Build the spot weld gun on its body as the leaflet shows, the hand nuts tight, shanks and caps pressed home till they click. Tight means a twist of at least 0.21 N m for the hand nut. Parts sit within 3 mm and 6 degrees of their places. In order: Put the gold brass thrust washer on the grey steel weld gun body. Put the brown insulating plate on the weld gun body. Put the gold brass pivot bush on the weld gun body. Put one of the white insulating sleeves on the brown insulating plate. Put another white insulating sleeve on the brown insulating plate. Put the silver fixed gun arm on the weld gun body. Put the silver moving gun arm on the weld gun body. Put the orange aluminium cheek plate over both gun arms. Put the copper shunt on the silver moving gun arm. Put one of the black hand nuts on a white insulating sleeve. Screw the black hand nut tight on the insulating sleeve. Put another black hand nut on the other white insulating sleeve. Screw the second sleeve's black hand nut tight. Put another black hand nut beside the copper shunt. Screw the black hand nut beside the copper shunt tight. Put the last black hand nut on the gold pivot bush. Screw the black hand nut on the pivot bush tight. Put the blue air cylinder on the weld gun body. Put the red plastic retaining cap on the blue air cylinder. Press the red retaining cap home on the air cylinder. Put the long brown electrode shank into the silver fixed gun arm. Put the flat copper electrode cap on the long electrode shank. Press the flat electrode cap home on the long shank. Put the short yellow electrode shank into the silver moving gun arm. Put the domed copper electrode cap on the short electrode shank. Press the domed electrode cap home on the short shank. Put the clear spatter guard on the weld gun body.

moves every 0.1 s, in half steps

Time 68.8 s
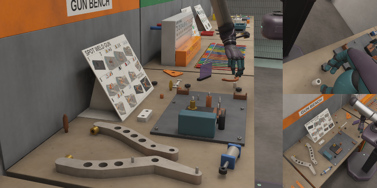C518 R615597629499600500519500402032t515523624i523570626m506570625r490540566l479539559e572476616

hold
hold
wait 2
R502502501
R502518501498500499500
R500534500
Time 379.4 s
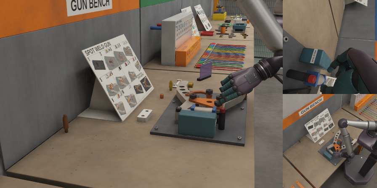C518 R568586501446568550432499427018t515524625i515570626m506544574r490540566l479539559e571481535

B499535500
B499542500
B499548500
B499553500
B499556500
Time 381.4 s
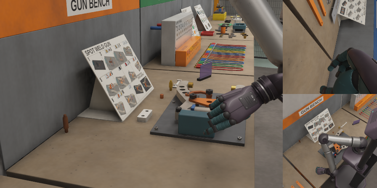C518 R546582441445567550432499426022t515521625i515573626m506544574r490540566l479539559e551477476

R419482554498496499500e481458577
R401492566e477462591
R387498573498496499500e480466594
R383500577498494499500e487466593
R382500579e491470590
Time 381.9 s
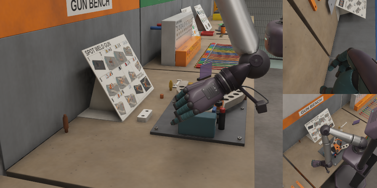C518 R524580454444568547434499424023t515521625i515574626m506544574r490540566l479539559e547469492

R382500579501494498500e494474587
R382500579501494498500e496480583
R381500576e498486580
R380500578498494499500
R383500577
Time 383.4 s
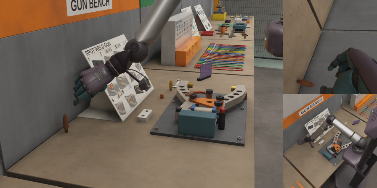C518 R452582498442570541442500418023t515521625i515574626m506544574r490540566l479539559e544475530

R398506568
R415514559498496499500
R442528542
R466536529
R485532515
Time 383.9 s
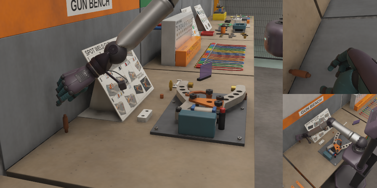C518 R435587508442571539444500417023t515521625i515574626m506544574r490540566l479539559e543489535

hold
hold
hold
hold
hold
R502516501
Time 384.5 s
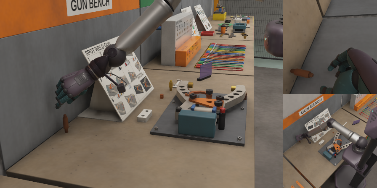C518 R435588509441571539444500417023t515521625i515574626m506544574r490540566l479539559e543492535

R500532500501500503500
R500538500
R502534501
R502532501
R504536502500500500500
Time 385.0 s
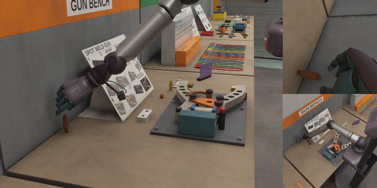C518 R434594509441570539445500417023t515521625i515574626m506544574r490540566l479539559e542499535

R504540502
R504542502
R502542501
R502538501
R504528502
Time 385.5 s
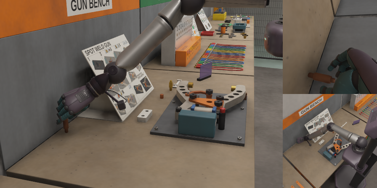C518 R434604509441571539444500417023t515521625i515574626m506544574r490540566l479539559e543508535

hold
hold
R502498501
hold
hold
Rt500507500i499493500
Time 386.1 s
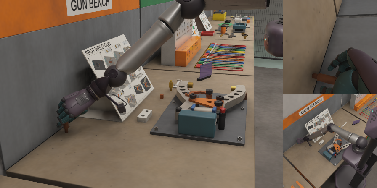C518 R434606509441570539445500417023t515521625i515574626m506544574r490540566l479539559e543510535

R504500502
Ri500493500
Rt500505500i501492500
Rt500505500i501493500
Rt500505500i501492500
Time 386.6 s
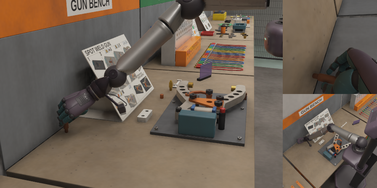C518 R434606509441570539445500417010t515529625i515564626m506544574r490540566l479539559e543510535

Rt500505500i501492500
R503498499t500502499i500496499
Rt501507498i501492497m500500499r500500499l500500499
Rt501512496i501489495m500500497r500500497l500500497
Rt501514495i502488495l501500497
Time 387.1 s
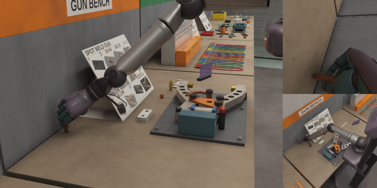C518 R434606509441570539445500417006t515531625i516559626m506544573r490540565l479539558e543510535

Rt501515496i502487496m500500497r500500497
Rm500500497r500500497l501501497
Rt501513497m500500497
Rt502513496m500500497r500500497
Rm500500497r500501497l500500498
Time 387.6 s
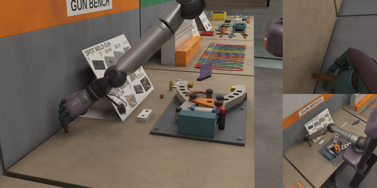C518 R434606509441570539445500417005t515531625i516559626m506544569r490540561l479540554e543510535

R504492502
R504470502m500500497r500501497l500500498
R504440502
R508402506498500499500m500500497r500501498l500501499
R517378510498500495500
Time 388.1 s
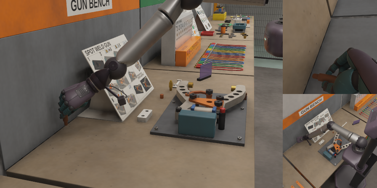C518 R435596509441571539445500417005t515532624i516559626m507544564r490541557l479540552e542502535

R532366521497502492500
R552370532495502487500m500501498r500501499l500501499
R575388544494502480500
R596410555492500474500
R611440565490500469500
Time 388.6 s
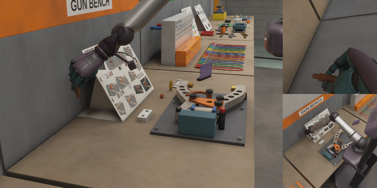C518 R447574516449578536444503417005t515532624i516559626m507545562r490542556l478542551e548474541

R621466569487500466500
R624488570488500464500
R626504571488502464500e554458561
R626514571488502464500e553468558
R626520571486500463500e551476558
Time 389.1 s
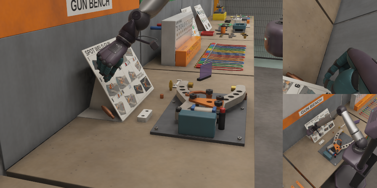C518 R472573530470591530445509417000t516539622i517551624m507545562r490542556l478542551e560461555

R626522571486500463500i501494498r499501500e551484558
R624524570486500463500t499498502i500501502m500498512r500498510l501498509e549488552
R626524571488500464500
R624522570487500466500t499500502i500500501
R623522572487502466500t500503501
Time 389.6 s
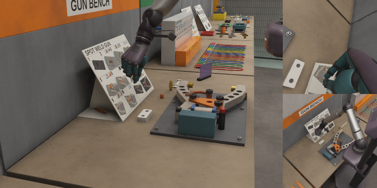C518 R495578542490597522448514416000t515537624i517552626m507543573r490540565l479539559e570458566

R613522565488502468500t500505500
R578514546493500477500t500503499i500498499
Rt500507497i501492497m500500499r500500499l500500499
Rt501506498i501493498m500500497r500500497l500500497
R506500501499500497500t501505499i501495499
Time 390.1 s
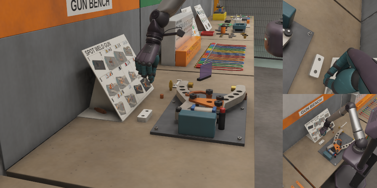C518 R510581551505598517450517415000t515540624i517551625m507543572r490540564l479540558e576458571

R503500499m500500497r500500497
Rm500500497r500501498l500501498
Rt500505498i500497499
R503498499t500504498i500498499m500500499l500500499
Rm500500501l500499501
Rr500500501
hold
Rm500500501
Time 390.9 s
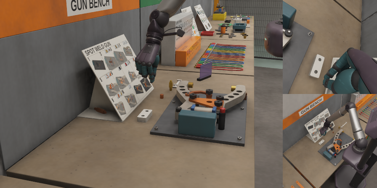C518 R510581551505598517450517415000t515538624i517549625m507543570r490541562l478539556e576458571

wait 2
Ri501500500
Rt500505499
Ri500501500
Ri500501500
Rt501504498i500502500
Rm500500501r500499501l501500501
hold
Rt500505498i500500499
R501494498t500505499i500501500m500500499
R497478497501506503500t500498500i499508502m500500501
R493466490505514504500t500488500i498520502m500500502r500500502l500500501
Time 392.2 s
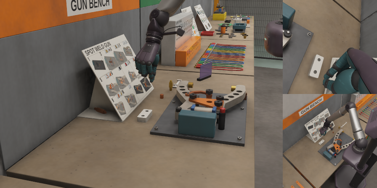C518 R510580551505598517449517416000t515537624i518550625m507543571r491540563l479539557e576457571

R488468484508526508500t500482500i498520501m500500503l500500502
R480482476511536509500t500485500i498519499
R477496472513544510500t500492500i499510499r499500501
R474506471512546512500t500498500i499504499
R473510473514548513500r500500501
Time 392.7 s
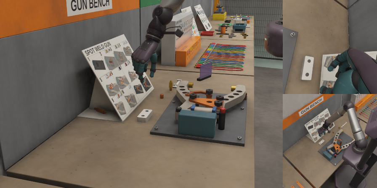C518 R506577546504597522430519431022t515521624i515573626m507543574r490540566l479539559e573450562

R474512471514548513500t500501500
R472510470514548513500
R472512470514548513500
R472512470514548513500t500501500i500499500
R472512470514546513500
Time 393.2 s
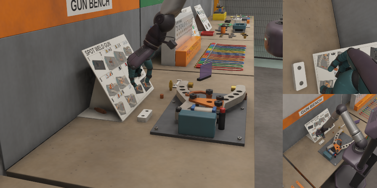C518 R499580540505595530408517463021t515522624i515572625m507543574r490540566l479539559e563447543

R474510471514546513500
R474512471514546513500
R473512473514548513500e460526334
R471512472516548514500e469540318
R471512472516548514500
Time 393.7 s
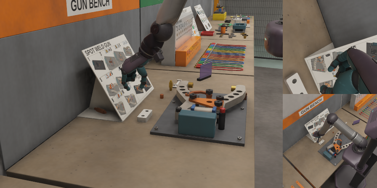C518 R494583535509593536401511497020t515522624i515572625m507543574r490540566l479539559e554451513

R476514474515546511500
R477508477513538510500
R474502475510528513500e516578339
R473496477508522512500e507538435
R479500482507524510500e492506508
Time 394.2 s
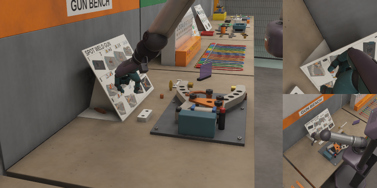C518 R488585530511591541402502521020t515522624i515572625m507543574r490540566l479539559e554464478

R485508485508532506500e484504532
R483512479510538507500e480514531
R479514473511544509500
R476514470513546510500
R475514472513548510500
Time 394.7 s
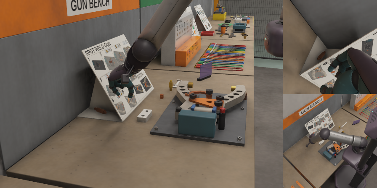C518 R484587526516589543410495544020t515522624i515572625m507543574r490540566l479539559e551468483

R474514471513548510500
R475514473512548512500
R475514473512548512500
R473518473512548512500
R475524473512546512500
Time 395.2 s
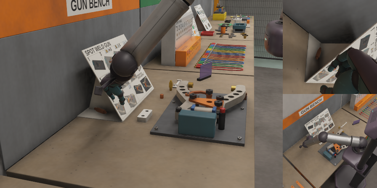C518 R478590520525586544433483572020t515522624i515572625m507543574r490540566l479539559e546482483

R479538478511538509500e488616497
R487548485508528506500
R495540491
hold
hold
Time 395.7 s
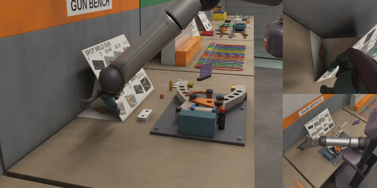C518 R476598517529585544445477580020t515522624i515572625m507543574r490540566l479539559e545500483

hold
hold
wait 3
R502496501e501502498
Re502504496
Re503502497
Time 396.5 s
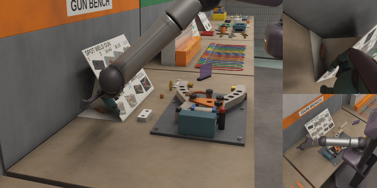C518 R475598517529585544445477580020t515522624i515572625m507543574r490540566l479539559e545500483

Re503504497
Re503506499
R504496502e505506498
Re505508498
Re507510499
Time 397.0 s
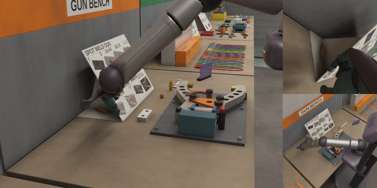C518 R475598517529585544445477580020t515522624i515572625m507543574r490540566l479539559e545501482

Re506512501
R504498502e506514501
Re506514501
Re506514501
hold
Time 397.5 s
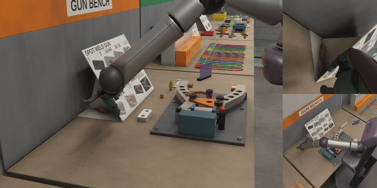C518 R475597517529585544445477580020t515522624i515572625m507543574r490540566l479539559e547502482

R502500501e503512499
R502500501e503510499
hold
hold
hold
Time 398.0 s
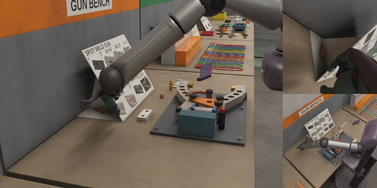C518 R475598517529585544445477580020t515522624i515572625m507543574r490540566l479539559e548503482

hold
hold
R503498503 B500501500
R504498506 B500502500
R508498508 B501503500
R509498510 B501504500
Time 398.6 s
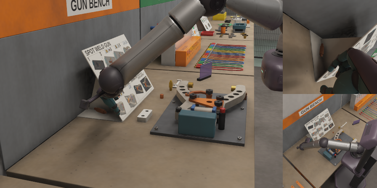C518 R475598517529585544445477580020t515522624i515572625m507543574r490540566l479539559e547503481

R510498513 B501506500
R512498516 B501507500
R513498519 B502508500
R514498524 B502509500
R515498524 B502510500
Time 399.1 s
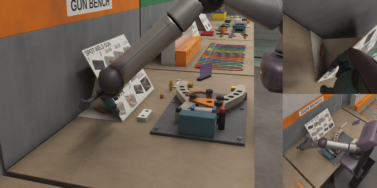C518 R475598517529585544445477580020t515522624i515572625m507543574r490540566l479539559e545501479

R517498525 B502511500
R520498529 B502512500
R519498530 B502512500
R520498533 B503513500
R521500536 B503514500
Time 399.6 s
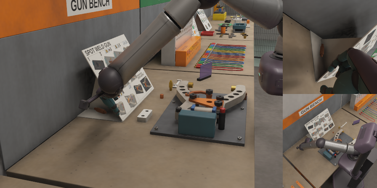C518 R475598517529585544445477580020t515522624i515572625m507543574r490540566l479539559e543498475

R523500536 B503515500
R525498537 B503515500
R525498537e504486502 B503516500
R526498540 B503516500
R524498539 B503516500
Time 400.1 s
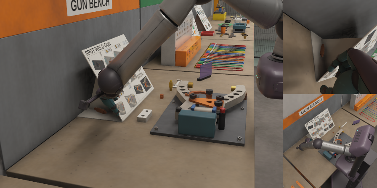C518 R475598516529585544445477580020t515522624i515572625m507543574r490540566l479539559e539494468

R526498540 B503516500
R527498543 B503516500
R526498540 B503516500
R526498540 B503517500
R526498540 B503517500
